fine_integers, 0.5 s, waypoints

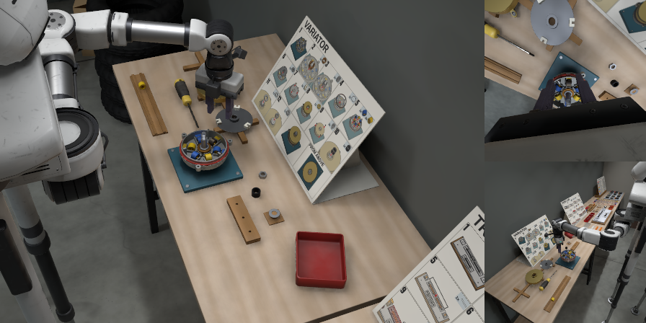R 629 260 976, 0 1 -100, 71 -70 0, 40. Base. Camera 248 -831 1982, 26 64 -72, 93 -36 3
62875,25972,97580,-28981,-12055,-102,4040,0,0,0

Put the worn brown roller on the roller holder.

60125,22869,96054,-30313,-8088,-34,4040,13,-36,0
